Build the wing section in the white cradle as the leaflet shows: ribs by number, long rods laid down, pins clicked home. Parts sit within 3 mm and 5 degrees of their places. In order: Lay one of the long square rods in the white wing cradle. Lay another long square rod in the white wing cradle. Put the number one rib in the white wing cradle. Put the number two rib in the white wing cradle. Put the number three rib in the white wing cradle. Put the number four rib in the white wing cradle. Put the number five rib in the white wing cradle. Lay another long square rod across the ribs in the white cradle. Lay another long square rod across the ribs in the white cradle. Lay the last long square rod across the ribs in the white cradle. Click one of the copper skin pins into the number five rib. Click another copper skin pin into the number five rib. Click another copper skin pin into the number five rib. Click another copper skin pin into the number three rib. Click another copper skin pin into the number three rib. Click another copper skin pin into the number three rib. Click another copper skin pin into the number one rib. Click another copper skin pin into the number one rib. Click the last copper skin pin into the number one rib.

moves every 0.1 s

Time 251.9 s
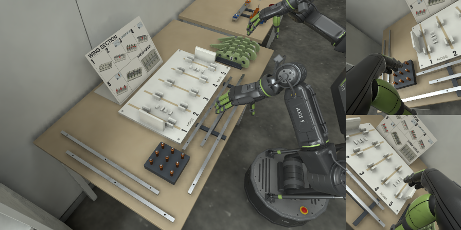C552 R601637469500600501403500526096t515488623i521606624m504606625r487607622l472604602e658633515 L559650374501600500596499474096t515512623i521394624m504394625r487393622l472396602e610643310

R501499500 L501499500
Lm500502500
Li498500500m500519499r500511501l500502501
Li496500500m500544485r500542494l502524507
Li495500500m501555462r502563467l506554496
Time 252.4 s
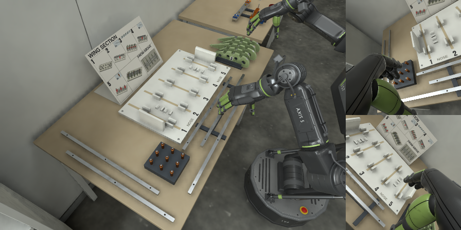C552 R601637469501600501403500526096t515488623i521606624m504606625r487607622l472604602e658633515 L559650374501600500596499474086t515512623i518395624m504428617r487423620l473411608e610643310

Lm502540456r503550448l507561468
Li498500500r502523457l505538455
Lm501504488l501511465
Lm501501494l500500486
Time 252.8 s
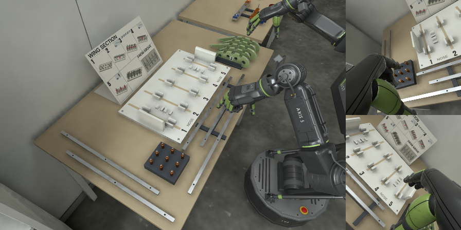C552 R601637469501600501403500526096t515488623i521606624m504606625r487607622l472604602e658633515 L559650374501600500596499474072t515512623i515395624m506456579r490461570l478462564e610643310

Lm500500495r500500498l501500497
Rm500498500 Lr500500498l501500498
Ri498500500m500481499r500489501l500498501 Lr500500498
Ri496500500m500456485r500458494l502476507 Lr500500498
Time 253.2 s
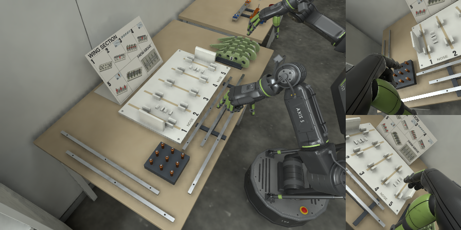C552 R601637469501600501403500526096t515488623i520606624m504593625r487599622l472602603e658633515 L559650374501600500596499474072t515512623i515394624m506456574r490461568l479462561e610643310

Ri495500500m502445462r502437467l506446496 Ll500500499
Rm502460456r503450448l507439468 Ll500499499
Ri498500500l505462455 Lr500499499
Rl501489465 Ll500499499
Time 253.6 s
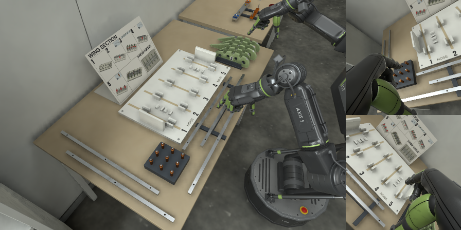C552 R601637469501600501403500526071t515488623i516605624m506544580r490540572l479537570e658633515 L559650374501600500596499474072t515512623i515394624m506456574r490460567l479461560e610643310

Rm500499494l500500486 Lr500499499
Rm500500495r500501495l501500495
Rl501501497
R501500498499500500500l500501497
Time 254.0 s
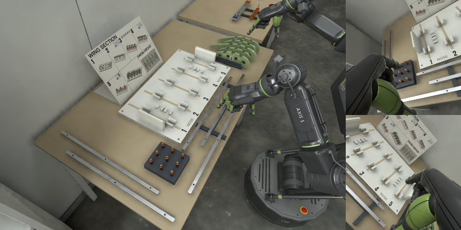C552 R601637469501600501403500526072t515488623i515605624m506544574r490541567l479539561e658633515 L559650374501600500596499474072t515512623i515394624m506456574r490460566l479461560e610643310

R501502494497500500500r500500499l500501499
R501503490494500499500e500500500
R500504487491500498500e501500501
R500506484489501498500e500501500
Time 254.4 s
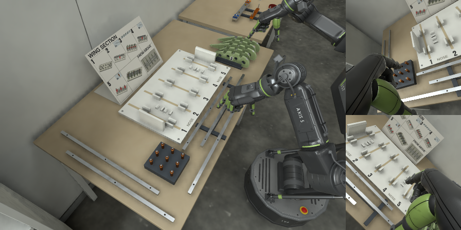C552 R601639464503600491404505526072t515488623i515606624m506544574r490541566l479539560e658633515 L559650374501600500596499474072t515512623i515394624m506456574r490460566l479461560e610643310

R501508480487501497500e499501499
R502508476485502496500e499503500
R503507473482503494500e499503500
R504508469479503492500e499504500
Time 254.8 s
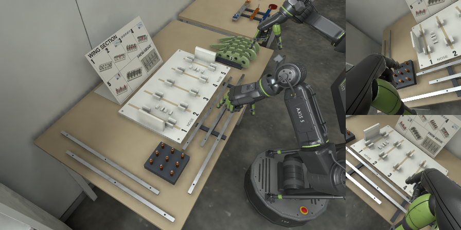C552 R602643452510594468405519526072t515488623i515606624m506544574r490541566l479539560e657634515 L559650374501600500596499474072t515512623i515394624m506456574r490460566l479461560e610643310

R505507466477505490500e499504500
R507505464475507488500e499504500
R509502463473508485500e500502500
R510499462471510481500e500504501
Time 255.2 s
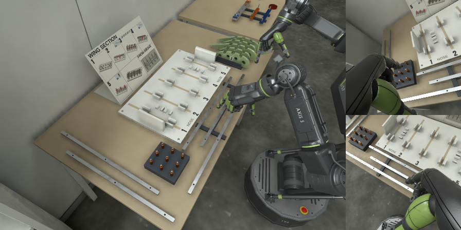C552 R605644437520576439413543525072t515488623i515606624m506544574r490541566l479539560e657635515 L559650374501600500596499474072t515512623i515394624m506456574r490460566l479461560e610643310

R510496463469513477500e499505500
R509492464469514474500e499505500
R507489466468516470500e499506500
R504484469468518465500e499505500
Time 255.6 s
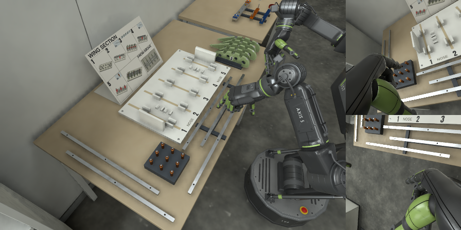C552 R609639418523525406448585509072t515488623i515606624m506544574r490541566l479539560e656637515 L559650374501600500596499474072t515512623i515394624m506456574r490460566l479461560e610643310

R500482473468519460500e499506500
R495480478468520456500e499506500
R489481483468521451500e499507500
R482482489469521447500e499507500
